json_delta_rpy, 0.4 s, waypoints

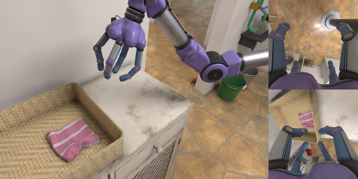R 788 -309 1246, 40 18 -90, -82 51 -26, 60, tips 0 -40 179, 39 0 179, 0 40 179, -40 0 179. L 329 364 1309, 0 0 -100, 0 -100 0, 195, tips 0 110 179, 110 0 179, 0 -110 179, -110 0 179. Camera 851 246 1632, -19 -74 -64, -98 22 4

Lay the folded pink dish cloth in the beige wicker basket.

{"done": true}
